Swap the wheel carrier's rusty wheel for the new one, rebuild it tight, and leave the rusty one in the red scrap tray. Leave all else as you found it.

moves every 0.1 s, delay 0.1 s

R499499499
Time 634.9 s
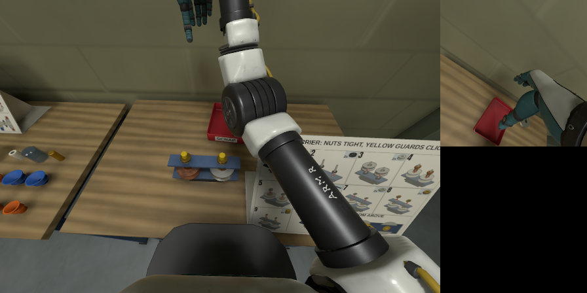C554 R478541374500600500502500600096t515488623i521606624m504606625r487607622l472604602e512552308 E501549

E490501
E465502
R500498498 E436503
E418504
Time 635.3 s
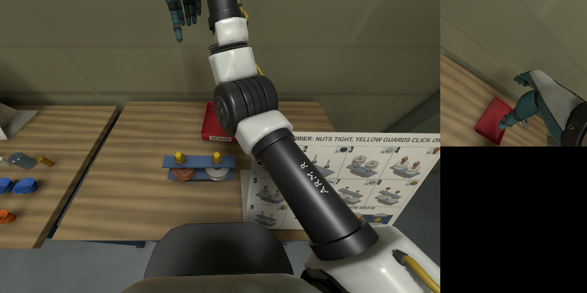C555 R467541372500600500494500600096t515488623i521606624m504606625r487607622l472604602e506552309 E497549

E422504
E446503
hold
hold
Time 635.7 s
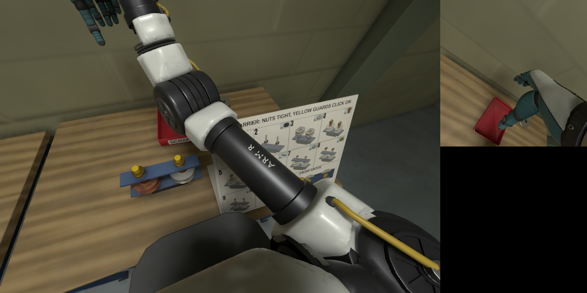C555 R427540357500600500465500594096t515488623i521606624m504606625r487607622l472604602e483552308 E479550

hold
hold
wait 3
B498503503
B494508508
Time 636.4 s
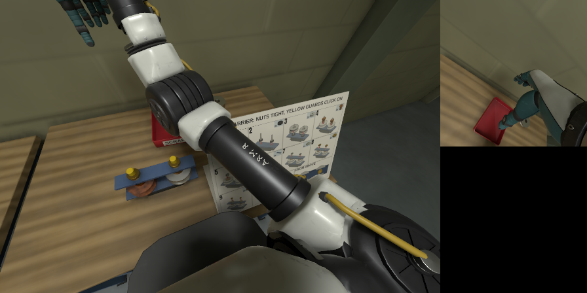C555 R425540355500600500463500593096t515488623i521606624m504606625r487607622l472604602e481552308 E478550

B489514514
B483520521
B479526527
B475531531
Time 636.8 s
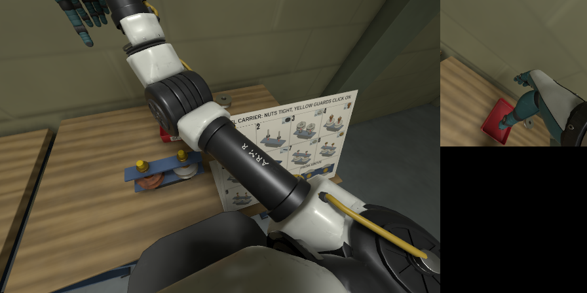C555 R424541354500600500463500593096t515488623i521606624m504606625r487607622l472604602e480551306 E478550

B472535536
B469538539
B466541543
B465542544
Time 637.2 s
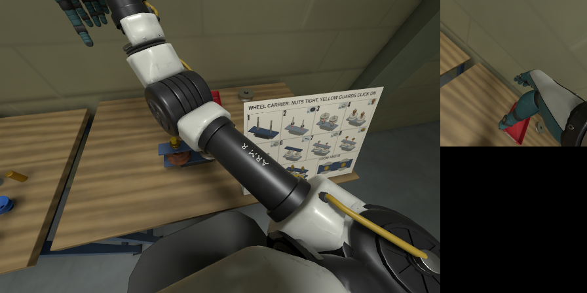C555 R424540355500600500462500593096t515488623i521606624m504606625r487607622l472604602e481552307 E478550

R500498498 B463544546
B463544546
B464543545
B466541543
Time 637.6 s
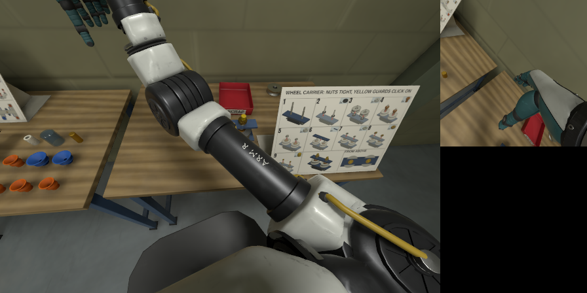C555 R425540355500600500462500593096t515488623i521606624m504606625r487607622l472604602e481552307 E478550

B468538540
B471536537
B474532533
B478527528
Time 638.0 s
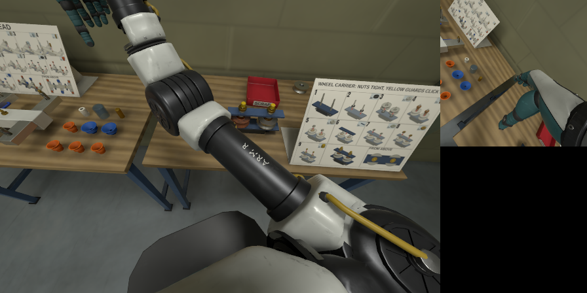C555 R425540355500600500463500593096t515488623i521606624m504606625r487607622l472604602e481551308 E478550

B483522522
B488516516
B492510510
hold
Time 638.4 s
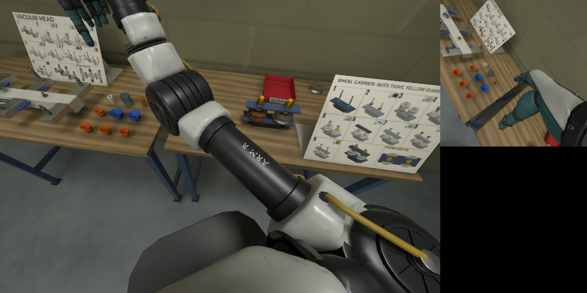C555 R425540356500600500463500593096t515488623i521606624m504606625r487607622l472604602e482551309 E478550

hold
hold
hold
hold
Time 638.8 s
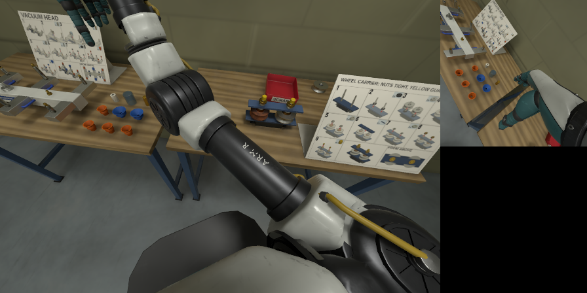C555 R424541355500600500463500593096t515488623i521606624m504606625r487607622l472604602e481551307 E478550

hold
hold
hold
hold
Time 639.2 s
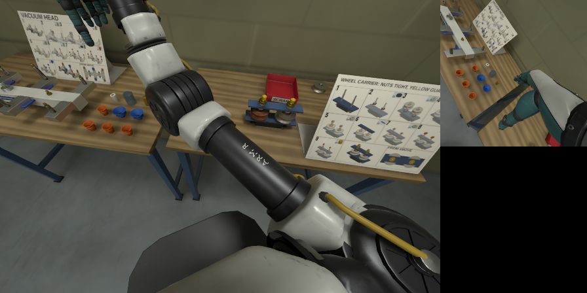C555 R425540355500600500463500593096t515488623i521606624m504606625r487607622l472604602e481552308 E478550

R500497498
R500491497e501493499
R500485497501500500500e502486498
R501478497e502479497
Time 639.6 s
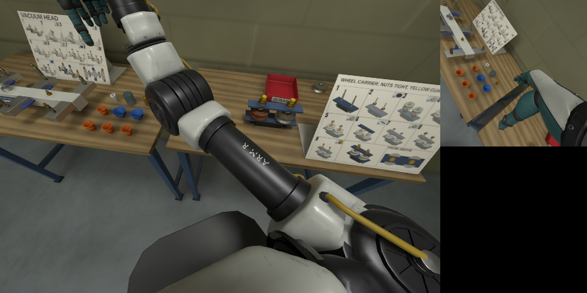C555 R424540355500600500462500593096t515488623i521606624m504606625r487607622l472604602e481551307 E478550

R501474496501500500500e503474496
R502464494502500500500e503467496
R502467494e503470496
R502468494502500501500e503472496
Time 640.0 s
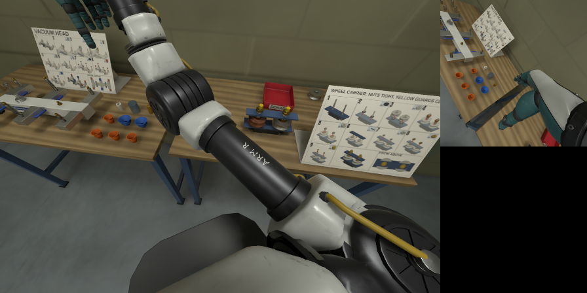C554 R424538357500600501462499593096t515488623i521606624m504606625r487607622l472604602e481548309 E478550

R501469495e502473496
R501466494502500501500e502470496
R501469494e502473496
R502468494502501501500e502473496
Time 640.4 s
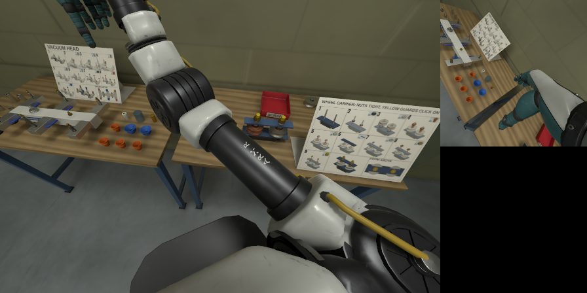C552 R423534358499600504462496593096t515488623i521606624m504606625r487607622l472604602e480547311 E478550

R501473495e501476497
R501476496501500500500e501479498
R501475496e501476498
R501470496501500500500e501474498
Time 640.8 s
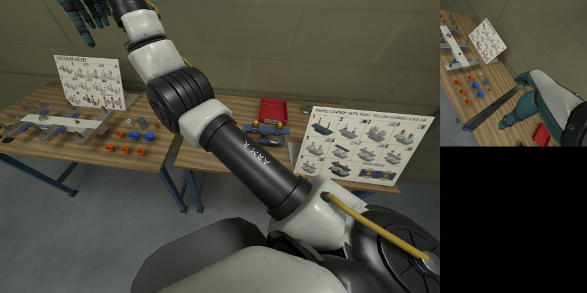C551 R423532359498600506463494593096t515488623i521606624m504606625r487607622l472604602e480546312 E478550

R501470495e501474498
R500471495501500501500e501475498
R500475496e501478499
R500480498e501482499
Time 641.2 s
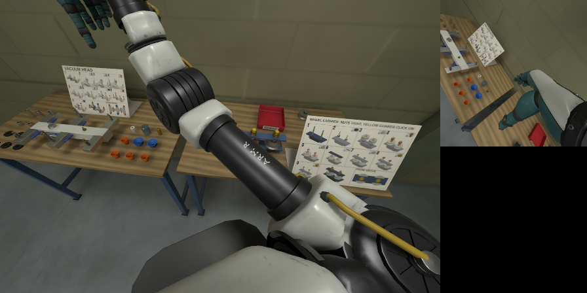C550 R422530360498600507463493593096t515488623i521606624m504606625r487607622l472604602e480544312 E478550

R500484499e499486499
R500490498
hold
hold
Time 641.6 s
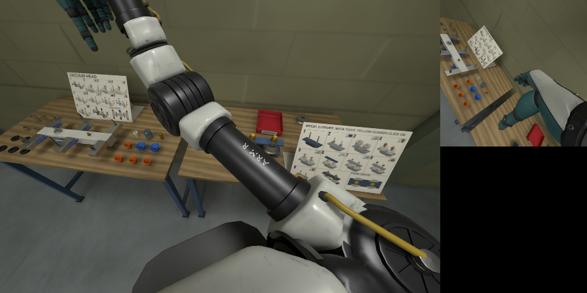C550 R422531360497600507463492593096t515488623i521606624m504606625r487607622l472604602e479546312 E478550

hold
hold
hold
hold
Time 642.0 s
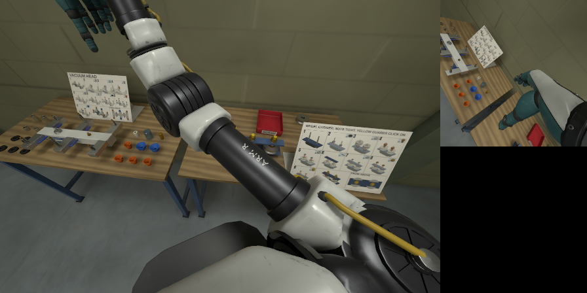C550 R422531360497600507463492593096t515488623i521606624m504606625r487607622l472604602e479546312 E478550

R500498499
R501499501500501500500
R503501504500503501500
R506503507500504501500
R508505510500505502500
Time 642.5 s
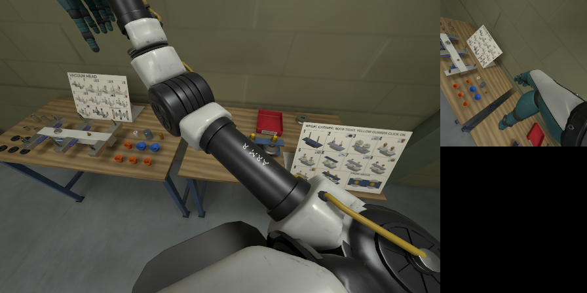C550 R423532361497600507465492593096t515488623i521606624m504606625r487607622l472604602e480547313 E478550

R510507513500507503500
R512510516500509503500
R515512519500510503500
R518515521500512503500
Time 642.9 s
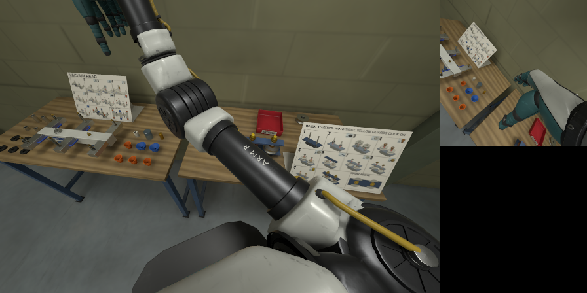C550 R427535367494600507474492596096t515488623i521606624m504606625r487607622l472604602e481551315 E478550

R520517523501513504500
R523520525501515504500
R527522526501516504500
R531524526501517504500
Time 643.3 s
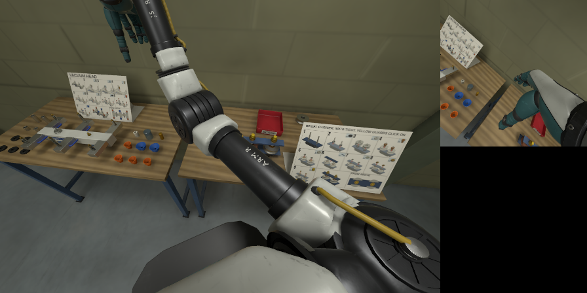C550 R434542376490599509490490599096t515488623i521606624m504606625r487607622l472604602e485559318 E478550

R535527527502518504500
R538529527502520503500
R542531526503521503500
R547532524504522503500
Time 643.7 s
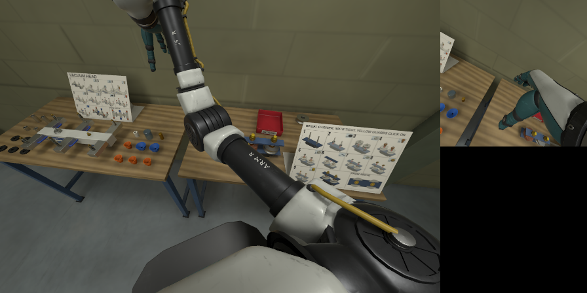C550 R447553388487598513516489598096t515488623i521606624m504606625r487607622l472604602e490570321 E478550

R551534522505523502500
R554533519506524502500
R557533516508525501500
R560531513511526501500
